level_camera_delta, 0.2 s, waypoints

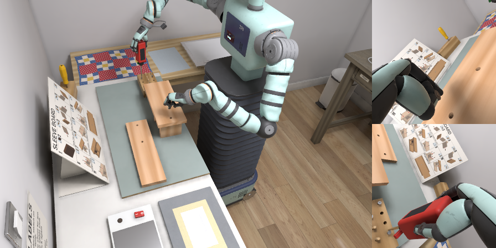R -193 767 1290, -5 100 2, -69 -2 -72, 34, tips 19 13 104, 15 61 105, 2 59 105. L -29 837 943, -32 94 14, 93 33 -13, 0, tips 18 -37 68, 14 -40 104, 5 -37 62. Base. Camera 1867, 3 70 71, 100 -5 0

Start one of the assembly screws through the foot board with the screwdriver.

R501500500500500499485t501550474i502467485m502481491 L501500500t500500500i500501500m500500500 B500500500
